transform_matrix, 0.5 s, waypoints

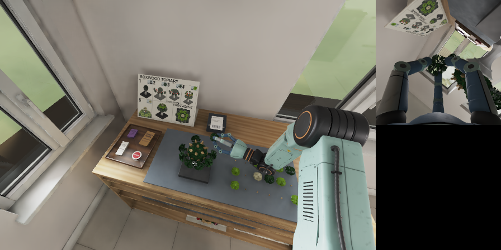R 529 209 952, 35 93 -7, -93 35 -8, 30, tips 0 -24 147, 20 11 147, -19 11 146. Base. Head 15 48. Camera 44 231 1573, 65 17 -74, 26 -97 0
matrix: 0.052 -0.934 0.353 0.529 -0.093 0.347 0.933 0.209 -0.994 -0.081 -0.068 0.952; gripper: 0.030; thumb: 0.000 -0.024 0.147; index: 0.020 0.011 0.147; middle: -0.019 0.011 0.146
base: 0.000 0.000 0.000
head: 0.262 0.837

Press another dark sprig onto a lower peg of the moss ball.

matrix: 0.012 -0.934 0.357 0.526 -0.077 0.355 0.932 0.247 -0.997 -0.039 -0.068 0.945; gripper: 0.015; thumb: 0.000 -0.016 0.144; index: 0.014 0.004 0.144; middle: -0.016 0.006 0.144
